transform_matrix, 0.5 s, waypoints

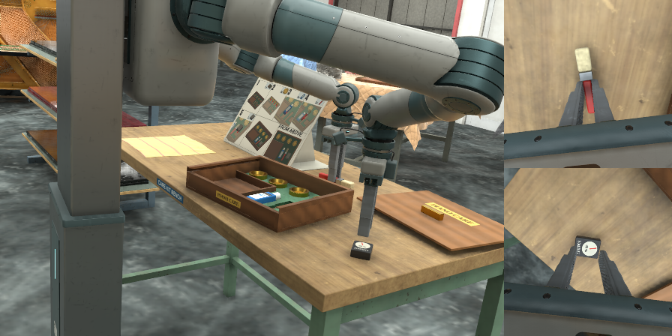R 446 -257 67, 0 0 -100, 68 73 0, 42. L 679 211 20, 0 1 -100, -93 -37 0, 16. Base. Camera -323 -1192 526, 43 86 -28, 90 -43 9
right matrix: -0.733 0.681 -0.002 0.446 0.681 0.733 0.003 -0.257 0.003 0.001 -1.000 0.067; gripper: 0.042
left matrix: 0.375 -0.927 -0.002 0.679 -0.927 -0.375 0.008 0.211 -0.008 -0.001 -1.000 0.020; gripper: 0.016
base: 0.000 0.000 0.000

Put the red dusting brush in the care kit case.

left matrix: 0.415 -0.910 0.002 0.669 -0.910 -0.415 0.008 0.205 -0.007 -0.005 -1.000 0.109; gripper: 0.013
